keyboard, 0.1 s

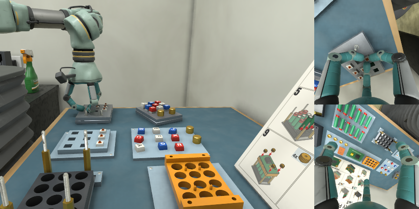R -57 -50 130, 0 100 0, -15 0 99, 142, tips 0 -82 147, 71 41 147, -71 41 147. L -204 205 596, 0 100 1, -99 0 -16, 13, tips 0 15 132, 13 -7 133, -12 -7 133. Camera 1025, 1 28 96, 100 -4 0

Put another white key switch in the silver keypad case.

L> r1 x13 thumb 0 6 4 index 7 -4 7 middle -8 -4 7
